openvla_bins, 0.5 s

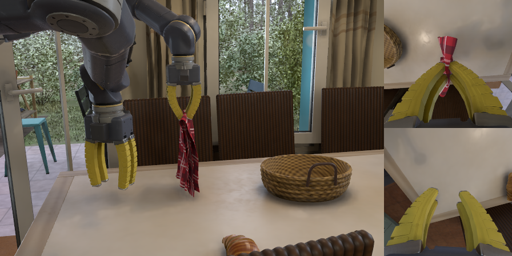R -175 121 842, 2 97 23, 95 5 -31, 46. L -23 -30 1109, 2 97 23, -99 6 -15, 2. Camera 1225, -2 -97 -22

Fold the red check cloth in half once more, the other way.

128 128 128 128 128 128 103 63 170 129 128 128 128 2
